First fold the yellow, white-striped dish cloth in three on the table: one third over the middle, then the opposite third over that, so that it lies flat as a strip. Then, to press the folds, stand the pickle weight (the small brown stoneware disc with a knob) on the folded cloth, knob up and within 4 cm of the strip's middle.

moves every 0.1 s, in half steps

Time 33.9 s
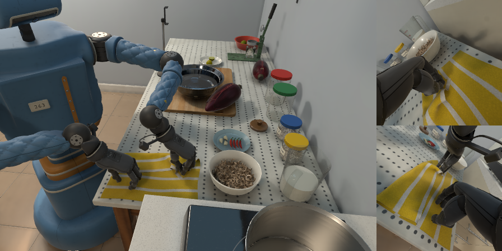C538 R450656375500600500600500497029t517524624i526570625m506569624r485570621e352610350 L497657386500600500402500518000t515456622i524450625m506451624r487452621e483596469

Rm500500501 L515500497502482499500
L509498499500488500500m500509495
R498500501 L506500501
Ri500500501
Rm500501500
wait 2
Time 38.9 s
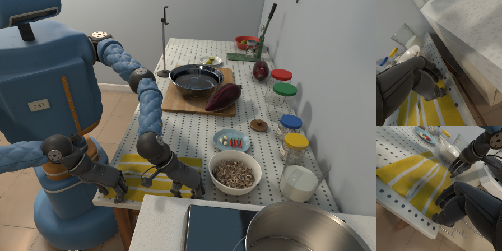C538 R443657362500600501600500498022t517527623i525565625m506566624r486566621e343610345 L500657357499600500400498505021t516472624i525434624m506434624r486435621e459599436

R506500501t500504500i500495500m500495500r500495500 L491504504t501495499i500504500m500504500r501506500
R506500501t500504500i500495500m500495500r500495500 L489504505t501496500m500504500r501506500
R506500501t500504500i500495500m500495500r500494500 L489504505i500504500m500504500r501506499
R506500501t500504500i500495500m500495500r500494500 L490504507t500497500i500503500m500504500r501506499
R504500499t500504500i500495500m500495500r501494500 L492504506t500497500i500503500m500504500r501506500
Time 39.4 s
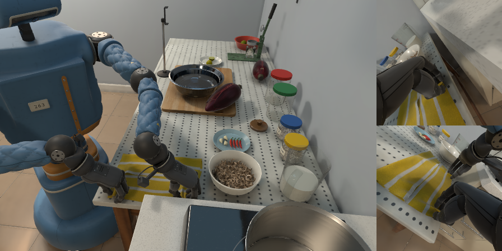C538 R445657362500600501600500497010t516532624i524558625m506558624r486558621e344610346 L498657357499600500400499505009t517465623i525439624m506440624r487444621e460599437

R503500501t500505500i500495500m500495500r501494500 L493504504t500497500i500503500m500504500
Rt500505500i500495500m500495500r501494500 Li500503500m500504500r500505500
Rt500505500i499495500m500495500r501494500 Lt500497500i500503500m500504500r500506500
Rt500505500i499494499m500495500r500495499 Lt500497500i500503500m500504500
R498500501498500501500t500505500m500494500 L496502505498500501500t500496500i500503500m500504500
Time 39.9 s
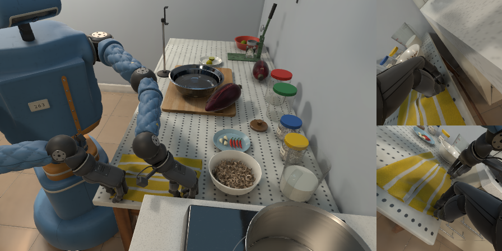C538 R446656362500600501600500498000t516537624i524552625m506552625r487549621e345610346 L498657357498600500400498505001t517462623i524444624m506446624r487452621e460599437

R498492504493500500500t501507499 L498496508494500502500t500496500i500503500m500504500
R496484508487500499500t502513496i499491497m500495498 L501486512488500501500t500496500i500503500m500505500
R497472514481500501500t503525490i499484493m500492495 L498472516481500501500t500494500i500504500m500505500e542484541
R498462516477500501500t505534484i498479490m500489493 L498462518477500501500t500493499i500505500
R500468514479500502500 L498466516479500502500t500493499
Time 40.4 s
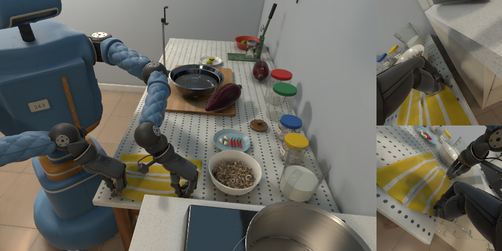C538 R445651364500599487600500498000t516539624i524551625m506550625r487548621e347605346 L498652360498599487400499505000t516460625i524446625m506451625r487453621e470596447

R499480510487500502500t505532485 L499478510487500502500i499506499
R499488506 L498488504t502485495i499508497m500505498
R498494501497500499500 L497494502498500501500t503475489i499513494m500509495
Lt505467484i499518491m500511494
L499498503
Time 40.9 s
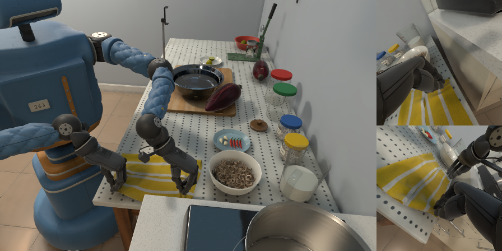C538 R446649365499598480600500498000t516540624i524552625m506550625r487548621e348603346 L498649360497598480400498506000t516456624i524448625m506451625r487453621e473595451

Lt501502500i500501500m500498499r500496500
hold
hold
Lt501495498i500504498m500501499
Lt501491497i500506498m500502499
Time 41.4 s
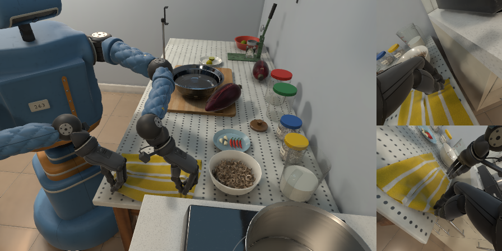C538 R446649365499598480600500498000t516540624i524551625m506551625r487548621e348603346 L498649360497598480400498505000t516459624i524448625m506449625r487449621e473595451

Lt501493498i500504498
Lt501497499i500502499m500501500
hold
Lt501498499
hold
Lt501497499
Lm500501499
hold
hold
Lt501496499
hold
hold
hold
hold
hold
Lt500497499
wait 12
Li500502500
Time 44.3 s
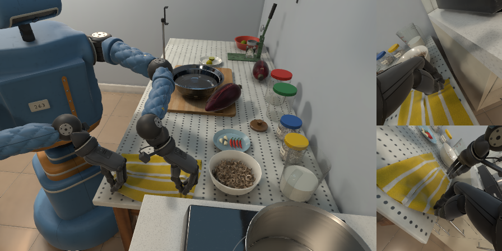C538 R446649365499598480600500498000t515540624i524551625m506551626r487548621e348603346 L498649360497598480400498505000t516458623i524448625m506449624r487449621e473595451

hold
Lt501498499i500502499
hold
hold
Lt500497499
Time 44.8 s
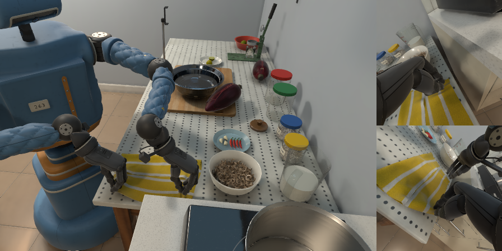C538 R446649365499598480600500498000t515540624i524551625m506551626r487548621e348603346 L498649360497598480400498505000t516458623i524448625m506449624r487449621e473595451

L497496499502502499500t500498499i500501500r500499500
L498498497506502498500t500505500i501494501m500494501r499493500
L496500498509502499500t500515501i501487501m500490501r499484501
L497498499507500500500t500519501i501487500m500486501r499487500
Lt500514500i501487499m500489499r499493499
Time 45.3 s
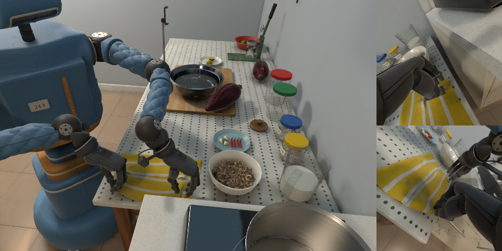C538 R446649365499598480600500498000t515540624i524551625m506551626r487548621e348603346 L498650360497599486400498506020t516473624i525436625m506438625r486435622e471595448

Lm500491499r499494499
L498500501503502498500
L497504495513502498500
L494506492521502498500t501500500i500501500
L494506492519504499500i500501500
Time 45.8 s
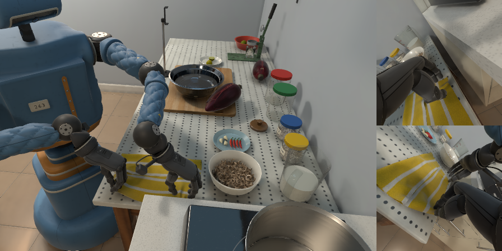C538 R446649365499598480600500498000t515540624i524551625m506551626r487548621e348603346 L497651358498600497400498508030t516477623i526430625m506431624r485430621e466595443

R498496501 L498508497512502499500
L497516499
L496522501
L497522502
L497516502
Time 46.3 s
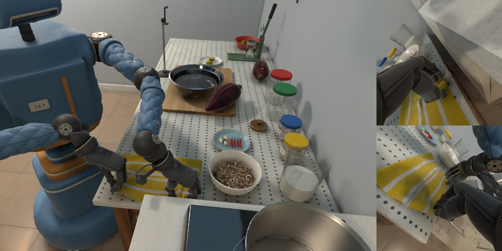C538 R446649365499598480600500498000t515540624i524551625m506551626r487548621e348603346 L497656358498600500400498508029t517477623i526431625m506431624r485430621e462598439

L499506503
hold
hold
Li500498501m500499501
L495504503i500497501
hold
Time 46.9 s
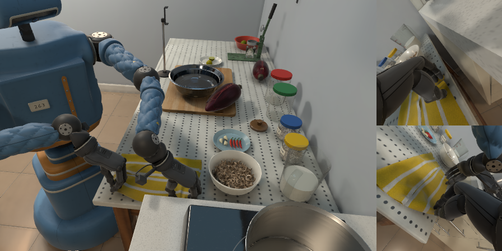C538 R445649365499598480600500498000t515540624i524551625m506551626r487548621e348603346 L497657358499600500400499508029t517477623i525432625m506431625r485430621e462598439

Lt500496500i500503500m500504500r500504500
L495506503i500504500m500505500r500505500
L492506503t500496500i500504500m500505500
L489504505t500496500i500504500m500505500r500505500
L487504506i500504500m500505500r500505500
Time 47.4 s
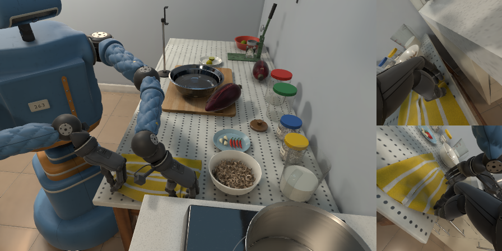C538 R446649365499598480600500498000t515540624i524551625m506551626r487548621e348603346 L496657358499600500400499508018t517471623i525436624m506437624r486437621e462598439

L489504505t500497500i500504500m500505500r500505500
L488504503t500497500i500504500m500505500r500505500
L488504503t500496500i500504500m500505500r500505500
L488504503i500503500m500505500r500505500
L491504504t500496500i500503500m500504500r500505500
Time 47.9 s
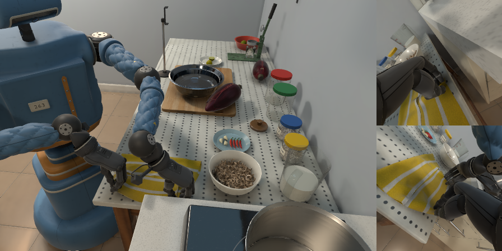C538 R446649365499598480600500498000t515540624i524551625m506551626r487548621e348603346 L495657358498600500400498508006t517467623i524443624m506445624r487444621e463598439

L492504506t500496500i500503500m500504500r500505500
Lt500496500m500504500r500505500
Lt500496500i500503500m500504500r500505500
Lt500496500m500504500r500505500
L496500505498500501500t500495500i500503500m500504500
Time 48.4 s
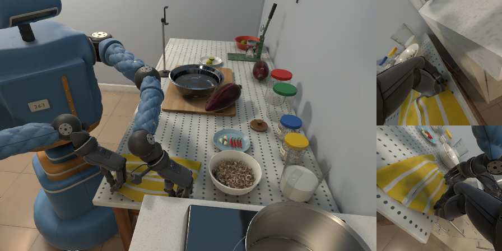C538 R446649365499598480600500498000t515540624i524551625m506551626r487548621e348603346 L494657358498600500400498508000t517464624i524446624m506450625r487452621e463598439

L497494507494500502500i500504501
L498482511487500502500t500498499i500504500m500501499
L498468516478500500500i499506499m500501499e539486544
L500462517477500501500t501487496i500506497m500504498e537484545
L499472513482500502500t502475492i499511495m500507497
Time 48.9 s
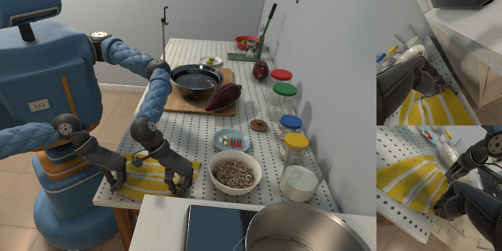C538 R446648365499598480600500498000t515540624i524551625m506551626r487548621e348603346 L494651360498599485400499509000t517465624i524449625m506451625r487453621e471595449

L498482508488500501500t504466485i499516492m500510495
Lt504467485
Lm500511494
hold
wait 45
R499494506496500501500 L499494506496500501500
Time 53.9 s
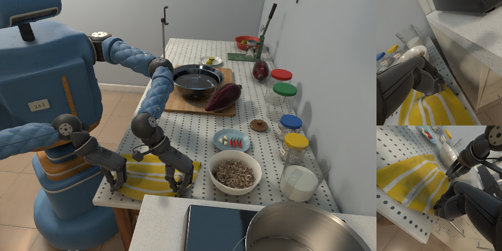C538 R446649365499598480600500498000t515540624i524551625m506551626r487548621e348603346 L494649361497598480400499509000t516462624i524448625m506450625r487453621e474595452

R499490510488500501500 L498490511488500501500
R500486517481498501500 L500486517481500501500
R498484523474498501500 L501482523475500502500
R498480526471500500500 L502480525469500501500
R497480528469500501500 L502480528468500502500
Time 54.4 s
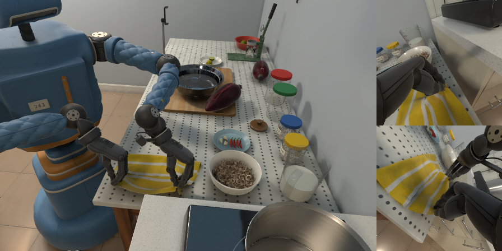C538 R446645368499592462600500498000t515540624i524551625m506551625r487548621e353599349 L495646365497592461400500509000t516462624i524448625m506450625r487453621e480597464

R500482529467498501500 L501482531468500502500
R501484531467498501500e538490525 L501486531467500501500e520514562
R498488530467498501500 L500490529467500501500
R498492530467498501500 L500490529468500502500
R500492532467498501500 L501492531468500502500
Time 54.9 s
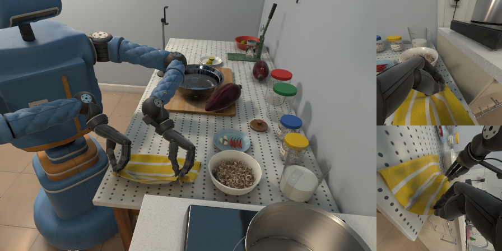C538 R446642375500576435600500500000t515541624i524551625m506551625r487548621e363595356 L495642372495575435400501508000t516462624i524448625m506450625r487453621e486601483

R498494533467496501500 L501496533467500501500
R497498536467496501500 L500498536467500501500
R498500537468498500500e537514540 L501500538469502501500
R500502536471498500500e530532538 L502500535472502502500
R498502530477498501500e523534530 L498502530475500502500
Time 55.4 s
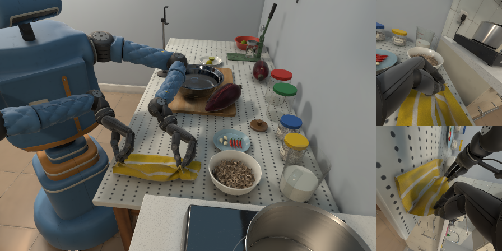C538 R447641384501554416600501502000t515541624i524551625m506551625r487548621e373596366 L496641380494555417400503509000t516462624i524448625m506450625r487453621e486608500

R497502521483498500500e514528522 L497500521481500501500
R497502514488498501500e509520513 L497500514490500499500
R497498507e504510507 L497498507494500499500
hold
hold
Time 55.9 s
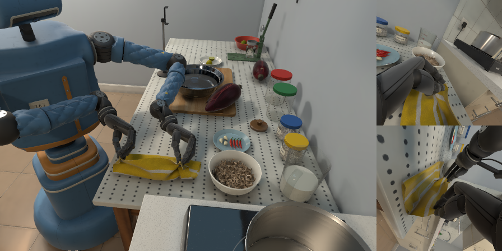C538 R447641388502544410600502504000t515541624i524551625m506551625r487548621e376600369 L496642384494544410400503508000t516462624i524448625m506450625r487453621e485611505

hold
hold
hold
hold
R496498498 L498496497
hold
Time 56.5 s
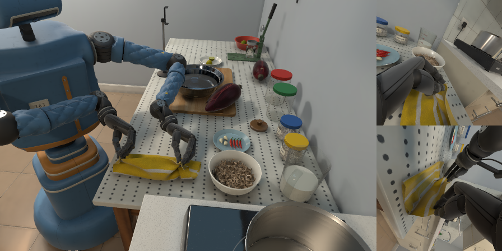C538 R447641388502544410600502504000t515541624i524551625m506551625r487548621e375600369 L496642384494544410400503508000t516462624i524448625m506450625r487453621e485611504

hold
hold
hold
R497498514t505530486 L503500515r500499500
R498502530502500499500t504519491i499488495m500496497r500505501 L508502530503500501500t503478490i499509495m500504496r499494501
R500504546511500498500t502499498i501505499m500509499r499510501 L516502545512500499500t501498497i501494499m500490499r499487501
